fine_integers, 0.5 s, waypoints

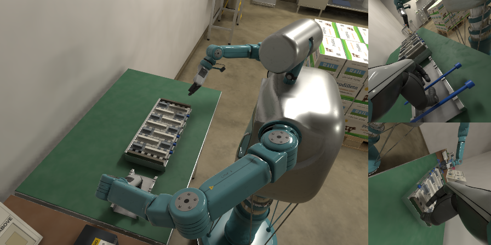R 442 -268 124, 42 0 -91, 0 100 0, 11, tips 16 29 124, 15 65 126, 6 44 74. L 473 321 25, -9 0 -100, -4 100 0, 8, tips 18 -30 107, 18 -63 108, 7 -44 75. Base. Camera 210 811 911, 17 -72 -67, -95 -30 8
44154,-26840,12407,-32,27058,40,1073,1554,2873,12423,1539,6504,12563,637,4388,7371,47335,32142,2485,600,-30491,1,828,1751,-3037,10680,1810,-6342,10799,660,-4388,7461,0,0,0

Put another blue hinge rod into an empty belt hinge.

44085,-26796,12396,41,27044,48,1091,1483,2847,12424,1477,6509,12491,626,4414,7313,47327,32150,2489,654,-30581,-87,58,1752,-3535,10680,1916,-5393,10812,660,-4392,7477,3,9,1
